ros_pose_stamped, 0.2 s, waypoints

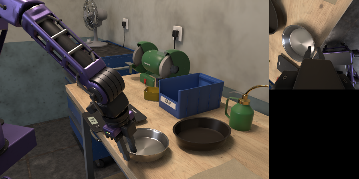R 517 55 35, 12 32 -94, -35 -87 -34, 20. Camera 694 -479 444, -27 89 -36, 96 29 0
pose: {position: {x: 0.5167, y: 0.0548, z: 0.0353}, orientation: {x: -0.967, y: 0.186, z: -0.028, w: 0.172}}
gripper: {position: 0.0201}

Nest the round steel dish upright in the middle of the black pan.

pose: {position: {x: 0.5173, y: 0.0551, z: 0.0335}, orientation: {x: -0.967, y: 0.187, z: -0.029, w: 0.172}}
gripper: {position: 0.0004}
